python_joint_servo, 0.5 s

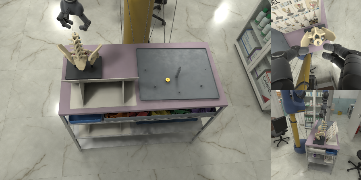R joints 48 132 -68 120 -69 17 -127, 184 -816 1289, -4 -1 -100, -84 -54 4, 39, tips 0 -31 159, 15 30 160, -15 30 160. Torso joints 945. Base. Camera 1012 -1221 2159, -34 38 -86, 67 74 6
arm.servo_j([0.843, 2.309, -1.186, 2.098, -1.208, 0.289, -2.212])
arm.gripper.move(0.039)
arm.move_thumb(0.000, -0.031, 0.159)
arm.move_index(0.015, 0.030, 0.160)
arm.move_middle(-0.015, 0.030, 0.160)
torso.move(0.945)
base.move(0.000, 0.000, 0.000)

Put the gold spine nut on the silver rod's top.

arm.servo_j([0.850, 2.194, -1.132, 2.223, -1.201, 0.207, -1.966])
arm.gripper.move(0.034)
arm.move_thumb(0.000, -0.030, 0.158)
arm.move_index(0.015, 0.028, 0.160)
arm.move_middle(-0.015, 0.028, 0.160)
